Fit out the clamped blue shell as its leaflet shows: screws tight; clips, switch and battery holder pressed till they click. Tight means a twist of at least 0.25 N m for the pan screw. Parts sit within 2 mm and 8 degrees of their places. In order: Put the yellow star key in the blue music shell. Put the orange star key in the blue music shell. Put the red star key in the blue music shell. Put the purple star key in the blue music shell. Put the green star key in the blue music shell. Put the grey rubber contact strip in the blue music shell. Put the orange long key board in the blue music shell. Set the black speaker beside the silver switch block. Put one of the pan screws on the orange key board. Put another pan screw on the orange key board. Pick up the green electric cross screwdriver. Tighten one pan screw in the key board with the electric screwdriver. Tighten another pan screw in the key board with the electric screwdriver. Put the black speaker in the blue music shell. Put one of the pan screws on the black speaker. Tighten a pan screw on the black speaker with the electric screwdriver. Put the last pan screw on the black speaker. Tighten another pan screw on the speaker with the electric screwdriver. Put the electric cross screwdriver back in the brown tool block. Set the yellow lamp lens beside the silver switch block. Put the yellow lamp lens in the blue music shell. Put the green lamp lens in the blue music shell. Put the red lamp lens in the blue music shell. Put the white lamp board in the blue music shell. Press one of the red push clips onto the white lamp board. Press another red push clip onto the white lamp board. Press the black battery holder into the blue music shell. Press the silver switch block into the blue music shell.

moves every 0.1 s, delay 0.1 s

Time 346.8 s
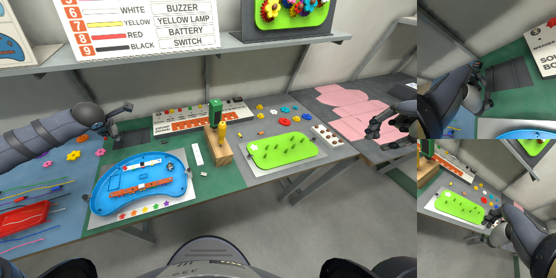C549 R604568304500600500491500600019t515529624i524564625m506563625r490540566l479539560e636561221 L404614348500600499559499419006t518468606i518438608m506457574r490460566l479461559e366565262 E500549

R499500501 B500500467
B500500476
L499500500 B500500485
R499500501 L498500499
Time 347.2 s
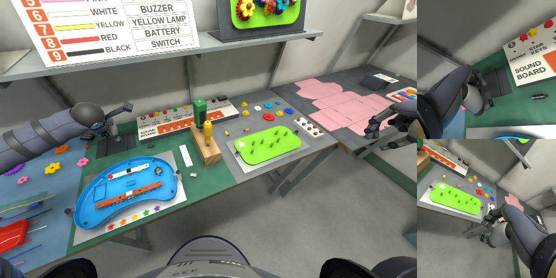C549 R603568304500600500491500600019t515529624i524564625m506563625r490540566l479539560e636561219 L404614348500600499559500419006t518468606i518438608m506457574r490460566l479461559e367565264 E500549

hold
hold
hold
hold
L494501500500498500500t500503500i500497500
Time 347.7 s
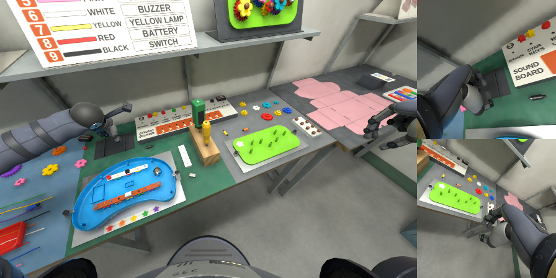C549 R603568305500600500491500600019t515529624i524564625m506563625r490540566l479539560e636561219 L404614347500600500559499419006t518468606i518438608m506457574r490460566l479461559e367565264 E500549

L486503500500495500500
L475505500501492501500
L467506499501490501500
L462508499501488501500
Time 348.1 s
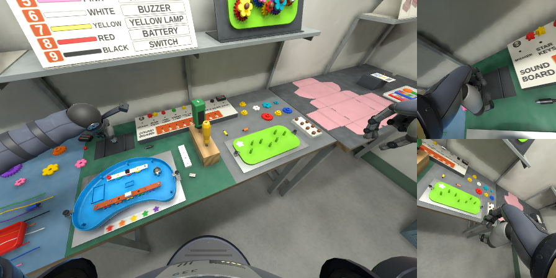C549 R603568305500600500491500600019t515529624i524564625m506563625r490540566l479539560e636561219 L396615347500600500566500425010t518471606i518435608m506457574r490460566l479461559e365565261 E500549

L459509501501487501500
L458510501501487502500
L458511500501487502500
L459512500502487501500
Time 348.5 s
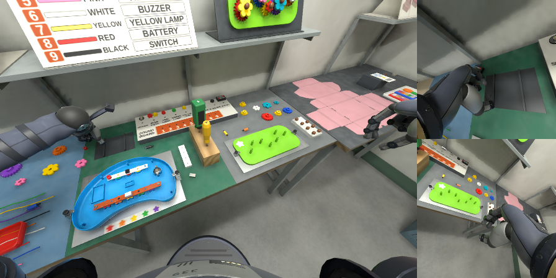C549 R603568305500600500491500600019t515529624i524564625m506563625r490540566l479539560e636561219 L380619348498600501577502436010t518471606i518435608m506457574r490460566l479461559e364565258 E500549

L459512501502487501500
L462514500501487502500
L467516500501488502500
L477517500500491502500
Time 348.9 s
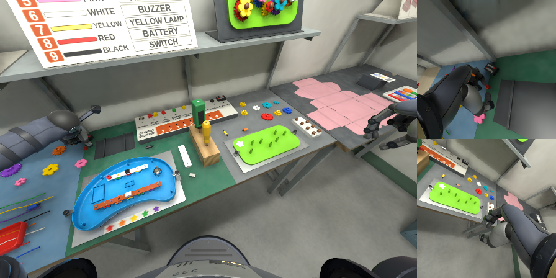C549 R603568305500600500491500600019t515529624i524564625m506563625r490540566l479539560e636561219 L361625348496600502589505455010t518471606i518435608m506457574r490460566l479461559e364566258 E500549

L487515500500494501500e502502505
L494511500
L498507500501498500500
hold
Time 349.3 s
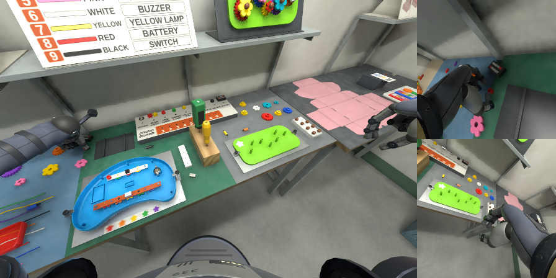C549 R603568305500600500491500600019t515529624i524564625m506563625r490540566l479539560e636561219 L356631348495600502592506462010t518471606i518435608m506457574r490460566l479461559e365567259 E500549

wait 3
L500500500
hold
hold
L501501500
L501502501
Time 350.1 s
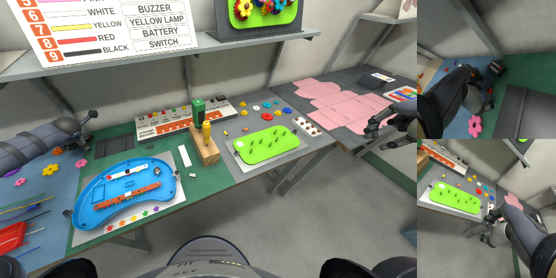C549 R603568305500600500491500600019t515529624i524564625m506563625r490540566l479539560e636561219 L356632348495600503592506462010t518471606i518435608m506457574r490460566l479461559e365567259 E500549

L501505501499500501500
L500506500
L500506500500500500500
L499504500
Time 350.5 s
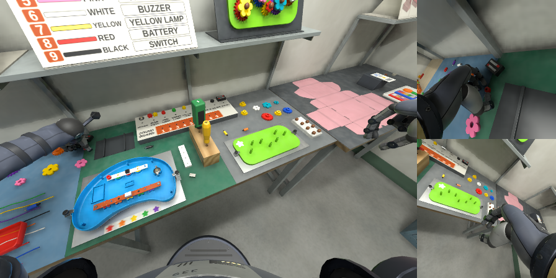C549 R603568305500600500491500600019t515529624i524564625m506563625r490540566l479539560e636561219 L356634348494600502592506462010t518471606i518435608m506457574r490460566l479461559e366568260 E500549

hold
L500501500
hold
hold
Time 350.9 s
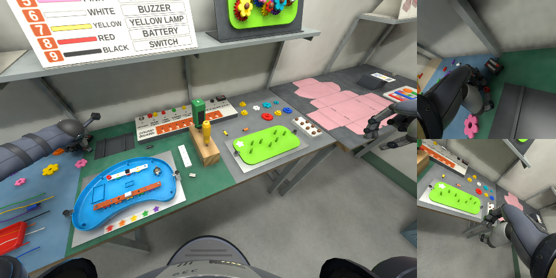C549 R603568305500600500491500600019t515529624i524564625m506563625r490540566l479539560e636561219 L356635348494600502592506462010t518471606i518435608m506457574r490460566l479461559e366568260 E500549

hold
Lt500495500i500505500
hold
Li500505500
Li501505500
Lt500499500
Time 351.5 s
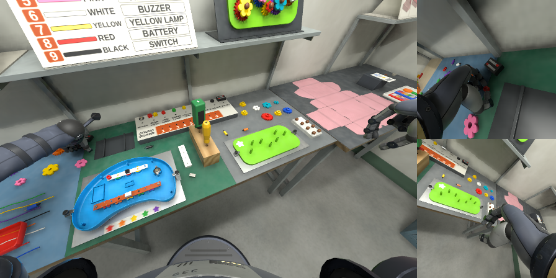C549 R603568305500600500491500600019t515529624i524564625m506563625r490540566l479539560e636561219 L356635348494600502592506462004t518467606i518439608m506457574r490460566l479461559e366568260 E500549

Lt500502499i500501499
Lt500500498i500502498m500500498r500500498l500500498
Lm500500497r500500497
Lt500497499i500503499m500500497l500500497
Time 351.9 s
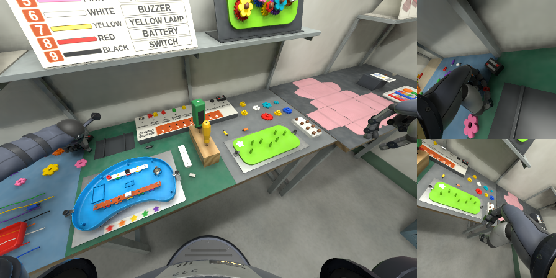C549 R603568305500600500491500600019t515529624i524564625m506563625r490540566l479539560e636561219 L356635348494600502592506462004t518468606i518441608m506457573r490460566l479461559e366568260 E500549

Lm500500497r500500497
Lm500500497r500500497l501499498
Lt500498500m500500497l500499498
L500496500i500503499m500500497r500499498l500499498
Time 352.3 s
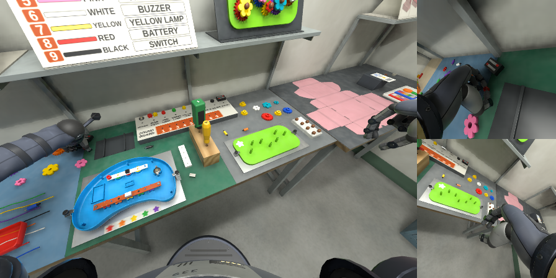C549 R603568305500600500491500600019t515529624i524564625m506563625r490540566l479539560e636561219 L356635348494600502592506462002t518466606i518442608m507456569r490460562l479461556e366568260 E500549

L500490500
L506484497
L516480493r499499499
L529480489
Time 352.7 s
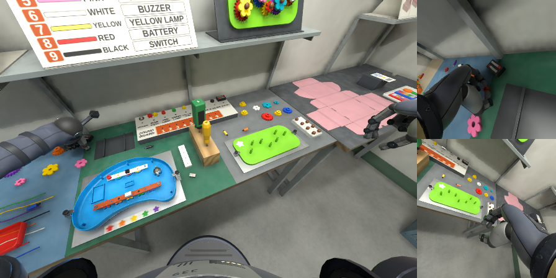C549 R603568305500600500491500600019t515529624i524564625m506563625r490540566l479539560e636561219 L357631348494600502592506462002t518466606i518442608m507456567r490459560l479460554e365567259 E500549

L540483484
L546487482
L549492483
L550495484e504504510
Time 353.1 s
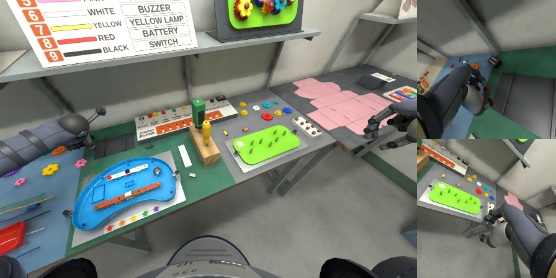C549 R603568305500600500491500600019t515529624i524564625m506563625r490540566l479539560e636561219 L375623341494600503592507462002t518466606i518442608m507456566r490458559l478459554e365566259 E500549

L550495484e507504516
L551495484
L551495484
L549496484
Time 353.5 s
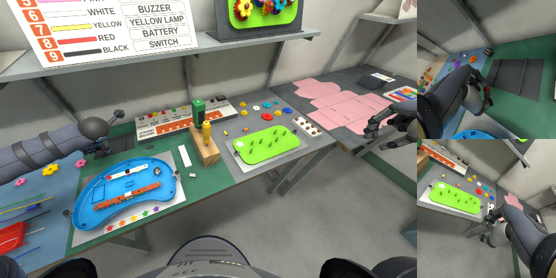C549 R603568305500600500491500600019t515529624i524564625m506563625r490540566l479539560e636561219 L394621335494600503592507462002t518466606i518442608m507456566r490458559l478459554e367568263 E500549

L546496484e514510524
L546496484e514493530
L547496484e518473539
L546497485e522465542
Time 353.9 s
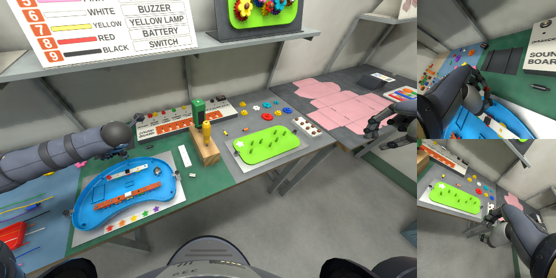C549 R603568305500600500491500600019t515529624i524564625m506563625r490540566l479539560e636561219 L414619328494600503592506462002t518466606i518442608m507456566r490458559l478459554e372570274 E500549

L541501486e526473538
L534505487e525482531
L524510490t501498499e519490522
L514511494e513493514
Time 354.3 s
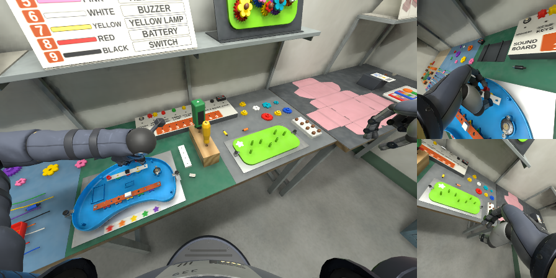C549 R603568305500600500491500600019t515529624i524564625m506563625r490540566l479539560e636561219 L432620321494600503592507462002t518466606i518442608m507456566r490458559l478459554e384558292 E500549

L506509498m500500501e508494508
L502507500r500500501e503494504
Lt500499499l500500501e500497501
hold
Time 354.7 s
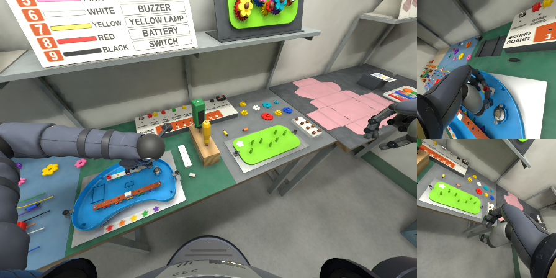C549 R603568305500600500491500600019t515529624i524564625m506563625r490540566l479539560e636561219 L435623320494600502592506462002t518466606i518442608m507457567r490459560l478459554e387556294 E500549

hold
hold
hold
L500502500
L500504500e501495502
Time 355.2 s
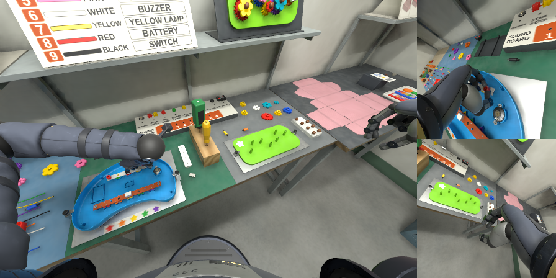C549 R603568305500600500491500600019t515529624i524564625m506563625r490540566l479539560e636561219 L435623320494600502592506462002t519466606i518442608m507457567r490459560l478459555e387556294 E500549

L501505500e504493504
L501505500e505495504
L501505500
L500504500
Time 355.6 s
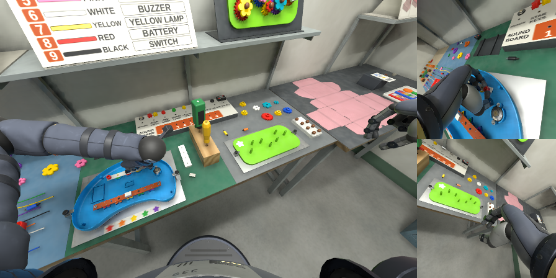C549 R603568305500600500491500600019t515529624i524564625m506563625r490540566l479539560e636561219 L435625320494600502592506462002t519466606i518442608m507457567r490459560l478459555e388554295 E500549

L500504500
L500503500
hold
L500502500
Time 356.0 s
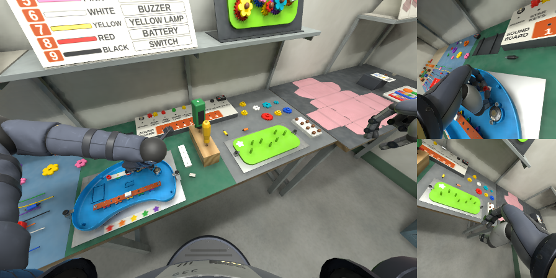C549 R603568305500600500491500600019t515529624i524564625m506563625r490540566l479539560e636561219 L435627320494600502592506462002t519466606i518442608m507457567r490459560l478459555e388555295 E500549

hold
hold
Lt499499500
Li501504499r500500499l501500499
Lm500499499
hold
L500500500
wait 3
L500500500
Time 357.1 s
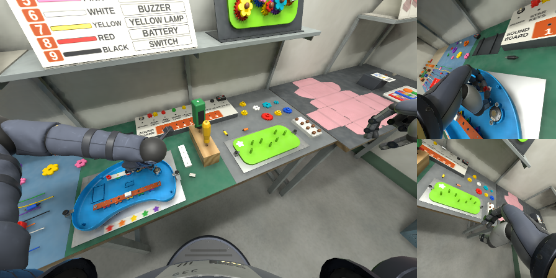C549 R603568305500600500491500600019t515529624i524564625m506563625r490540566l479539560e636561219 L435627320494600502592506462002t518466606i519442608m507456566r490459560l479459554e388555295 E500549

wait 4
Lt500499500i500502499
Lt500501500i500499500
Lt500502500i500498500
Lt500503500i500497500
hold
Lt500501500i500498500
L500496500i500498500m500501504r500500502l500501502
L500491500i499499500m500501505r500499503l500501504
L494484504m500500506r500500504
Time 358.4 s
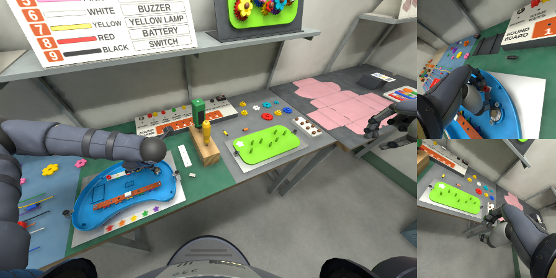C549 R603568305500600500491500600019t515529624i524564625m506563625r490540566l479539560e636561219 L435626320494600502592506462007t518469606i519438608m507456567r490459560l479460554e388555295 E500549

L485479508500498499500m500500504r500500502l500501503e488483488
L475480513499497499500r500500502l500500502e484476483
L466485518499496499500r500500502e480480478
L460489520500496498500m500500501l501500501
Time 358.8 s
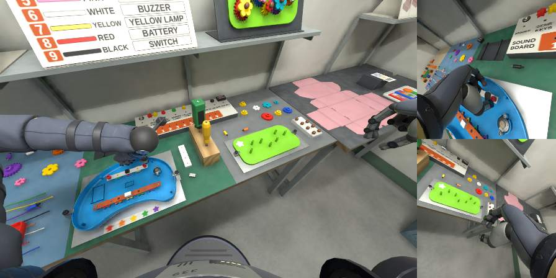C549 R603568305500600500491500600019t515529624i524564625m506563625r490540566l479539560e636561219 L430618323495600502593505464007t518469606i518437608m507457573r490459564l478461558e383548291 E500549

L459492520500496498500r500501501
L459494520500496499500r500501501
L459496521500496499500
L460497520500497499500
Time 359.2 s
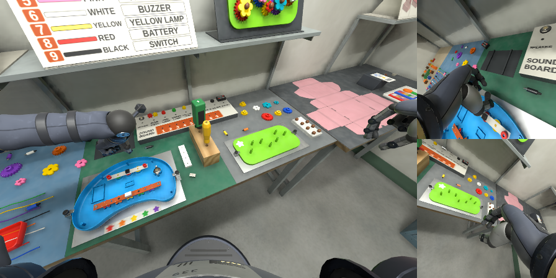C549 R603568305500600500491500600019t515529624i524564625m506563625r490540566l479539560e636561219 L410615333498600500596502471007t518469606i518437608m507457574r490459566l479461559e373546278 E500549

L463497518500497499500e493498488
L470497514500497499500
L478498511
L486500507500499500500
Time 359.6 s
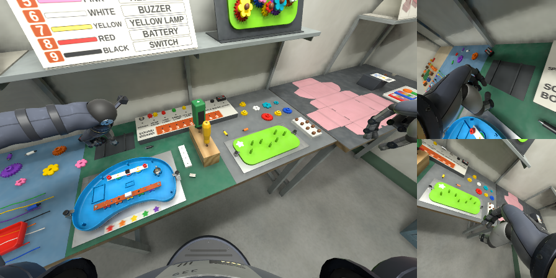C549 R603568305500600500491500600019t515529624i524564625m506563625r490540566l479539560e636561219 L397614340500600500597500475007t518469606i518437608m507457574r490460566l479461560e371546274 E500549

L492500504
L496500502
hold
hold
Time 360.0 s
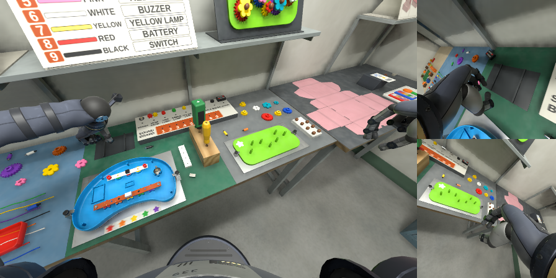C549 R603568305500600500491500600019t515529624i524564625m506563625r490540566l479539560e636561219 L393614342500600500597500476007t518469606i518437608m507457574r490460566l479461560e370546273 E500549

hold
Lt500501502i500498502m499500501
Lt500508510i498489511m499499513
Lt500522518i499474517m498484537
Lt498534516i502464513m498453548
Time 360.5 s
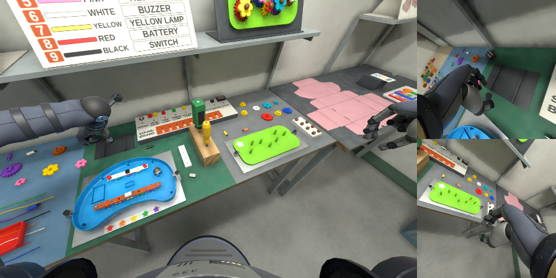C549 R603568305500600500491500600019t515529624i524564625m506563625r490540566l479539560e636561219 L393614342500600500597500476015t518474612i517431616m506457582r490460566l479461560e370546273 E500549

Lt500534507i506470504m499441536
Lt497522499i506486500m502458516
Lt498510498i505493499m502476501
Lt498504499
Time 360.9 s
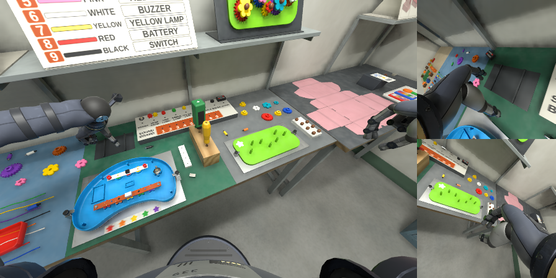C549 R603568305500600500491500600019t515529624i524564625m506563625r490540566l479539560e636561219 L393614342500600500597500476096t516511623i522396625m506399626r490460566l479461560e370546273 E500549

hold
Lt500499500i500501500m500500499
L496500501500499500500t500491501i500509501m500510500
L490501504501499500500t500488501i500512500m500513500
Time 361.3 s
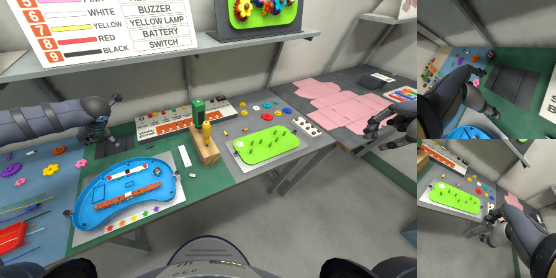C549 R603568305500600500491500600019t515529624i524564625m506563625r490540566l479539560e636561219 L392614342500600500597500476096t515510624i523398626m506397625r490460566l479461560e370546273 E500549

L481503509502498500500t500485501i500510500m500513501
L473504514502497499500t500492500i500509499m500506500
L466503517502497499500t500494500i500501500m500503500r500500499l500500499
L463503519503497500500t500497500i500503500m500504500r500501500l500500501
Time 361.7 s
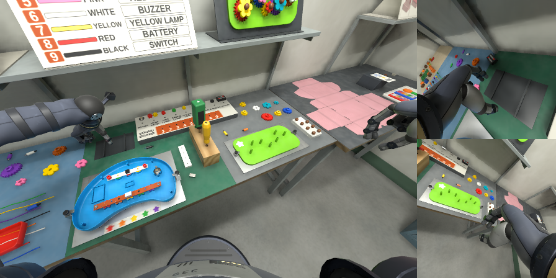C549 R603568305500600500491500600019t515529624i524564625m506563625r490540566l479539560e636561219 L381615348501600502598500480071t515496624i523411625m506409625r490460566l479461559e369548272 E500549

L462503519503497500500t500495500m500502500r500501500l500500499
L462503518503496500500t500493500i500504500m500503500r500500498l500499498
L462504518503496500500t500498500i500501500r500499500l501500500
L463507518503497500500t500502500i500501500l500500501
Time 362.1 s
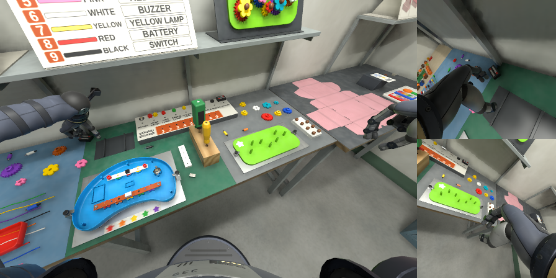C549 R603568305500600500491500600019t515529624i524564625m506563625r490540566l479539560e636561219 L365617356501600506599500485063t515490624i523413625m506412625r490460564l479460558e370550273 E500549

L465509518503497500500r500500502
L467512516503497500500
L474513513503497500500e507505511
L484514508e505505509
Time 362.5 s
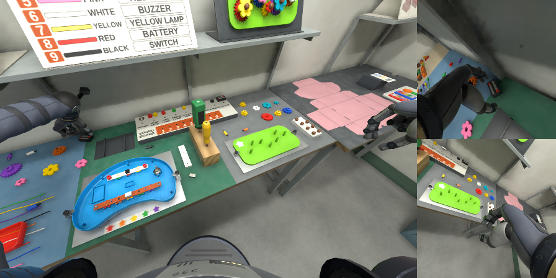C549 R603568305500600500491500600019t515529624i524564625m506563625r490540566l479539560e636561219 L351622363502600509599499489066t515493624i523413625m506412625r490460566l478461560e372552277 E500549

L493512505502499501500e504504506
L497508501501499501500
L500504500
hold
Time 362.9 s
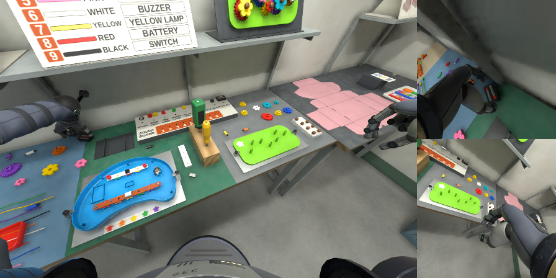C549 R603568305500600500491500600019t515529624i524564625m506563625r490540566l479539560e636561219 L349625364501599511600500491066t515493624i523413625m506412625r490460566l478461560e373553279 E500549

hold
hold
hold
L500501499500499500500
L501503498500497500500
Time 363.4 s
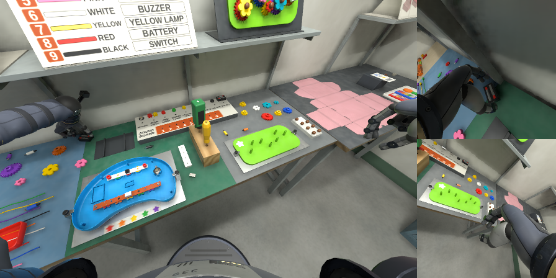C549 R603568305500600500491500600019t515529624i524564625m506563625r490540566l479539560e636561219 L349625364501599511600500491066t515493624i523413625m506412625r490460566l478461560e373553279 E500549

L501506499
L500508500
L500507500
L501505500
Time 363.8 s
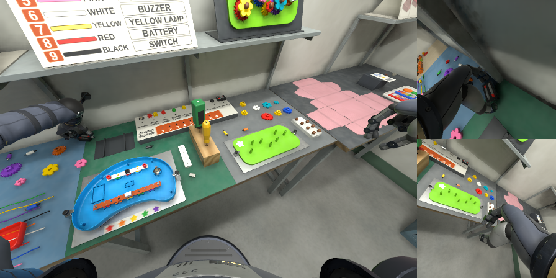C549 R603568305500600500491500600019t515529624i524564625m506563625r490540566l479539560e636561219 L350628364500599511600500493066t515493624i523413625m506412625r490460566l478461560e374554280 E500549

L501503500
hold
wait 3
Lt500491500i500508500m500508500
Lt500497500i500501500m500501500
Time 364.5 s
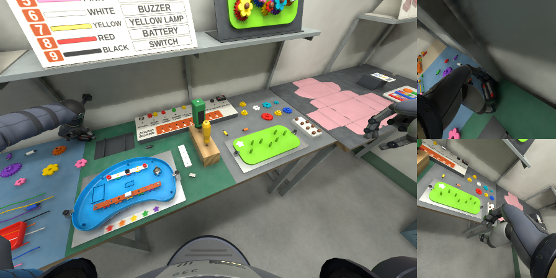C549 R603568305500600500491500600019t515529624i524564625m506563625r490540566l479539560e636561219 L350629364500599511600500493066t515493624i523413625m506413625r490460566l478461560e374555280 E500549

Lt500492500i500503500m500503500r500500498l501500498
Li500505500m501505500r500500499l501500500
Li500505500m500505500r500500501
Lt500497500i500505500m500505500r500500501l500500501
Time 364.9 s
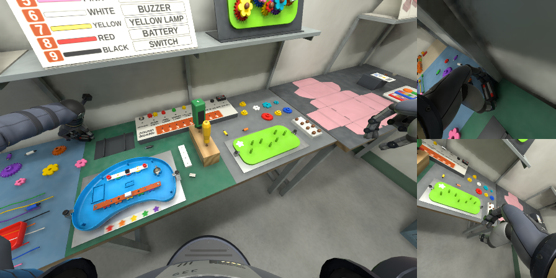C549 R603568305500600500491500600019t515529624i524564625m506563625r490540566l479539560e636561219 L350629364500599511600500493052t515486624i523419625m506419625r490460565l479461559e374555280 E500549

Lt500498500i501500500m500501500
Lt500493499i500502499m500502499r500500498l500500499
Lt500489499i500504500m500504499r500500497l500500497
Lr500500497l501500497
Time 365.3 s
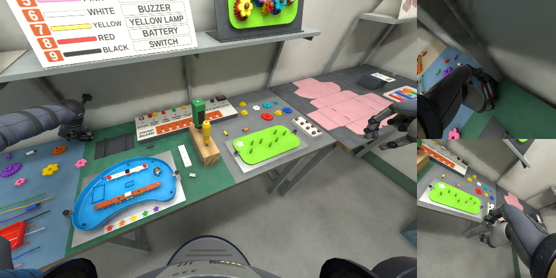C549 R603568305500600500491500600019t515529624i524564625m506563625r490540566l479539560e636561219 L350629364500599511600500493050t515485624i524419625m506419625r490460565l479461558e374555280 E500549

Li499506500m500506499r500500497
Lt501490499r500500497l501499498
L500496500r500500497l500500498
L500490500500501500500r500500497l500500498
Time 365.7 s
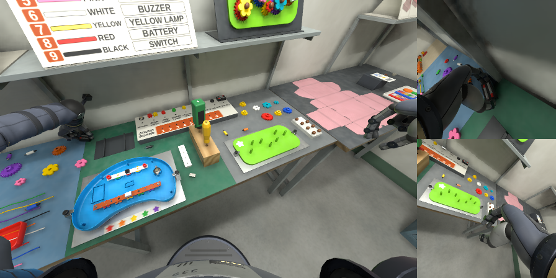C549 R603568305500600500491500600019t515529624i524564625m506563625r490540566l479539560e636561219 L350629364500599511600500493050t515485624i523420626m506420625r490460561l479460555e374555280 E500549

L504483496501505500500r500500497l500500498
L510477488501509499500
L516474481500512499500r500499498l500499498
L519473477500514500500
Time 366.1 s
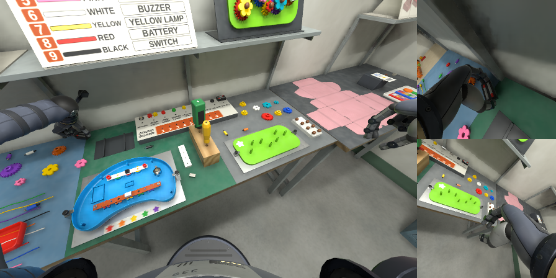C549 R603568305500600500491500600019t515529624i524564625m506563625r490540566l479539560e636561219 L353621360502599511599500484050t515485624i523420626m506420625r490460559l479460553e371552274 E500549

L523476477500515500500
L526479477499515500500r499499499l500499499
L530483481499515500500
L535487487500515499500
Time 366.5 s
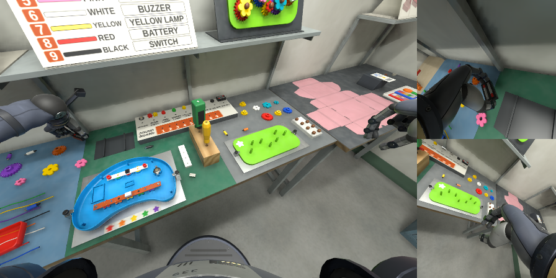C549 R603568305500600500491500600019t515529624i524564625m506563625r490540566l479539560e636561219 L365610350504599510592501460050t515485624i523420626m506420625r490459557l478459552e363550258 E500549

L538494495500515499500r500499499l500499499e499496494
L539499502499514500500
L539503508499514500500
L536507509500514499500
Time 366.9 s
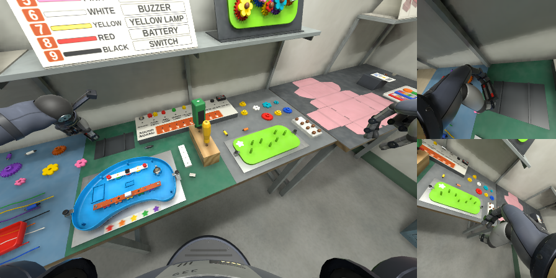C549 R603567305500600500491500600019t515529624i524564625m506563625r490540566l479539560e636561219 L381609350506599509581500442050t515485624i523420626m506420625r490458556l478458551e364549258 E500549

L530509509500512499500
L522508507500509500500
L514507505500506500500
L507506501500503500500
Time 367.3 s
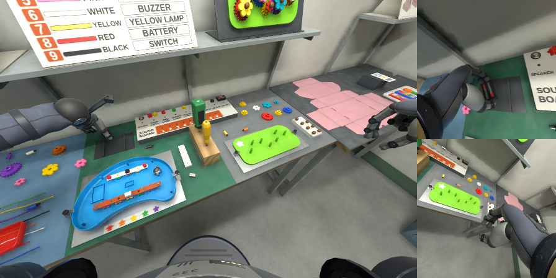C549 R603567305500600500491500600019t515529624i524564625m506563625r490540566l479539560e636561219 L391612352507599508573500431050t515485624i523420626m506420625r490458556l478458551e365549262 E500549

L502504500500502499500
hold
hold
hold
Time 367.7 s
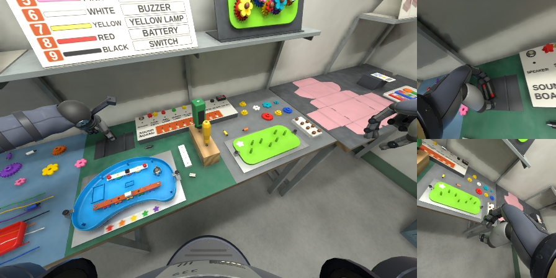C549 R603567305500600500491500600019t515529624i524564625m506563625r490540566l479539560e636561219 L392614353508599508571500430050t515485624i523420626m506420625r490458556l478458551e365549263 E500549

B500500501
B500500506
B500500512
B500500513
B498500510
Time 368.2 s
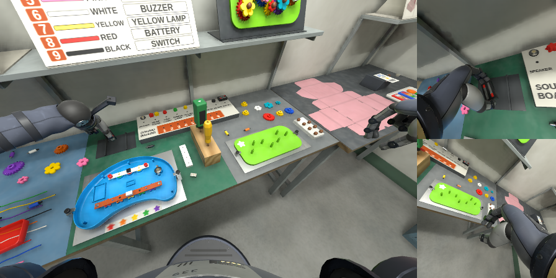C549 R603567305500600500491500600019t515529624i524564625m506563625r490540566l479539560e636561220 L392614353508599508571500430050t515485624i523420626m506420625r490458556l478458551e365549262 E500549

B492500517
L500499499 B484500533
R499499498 L499498497 B476499550
L498499496 B470498561
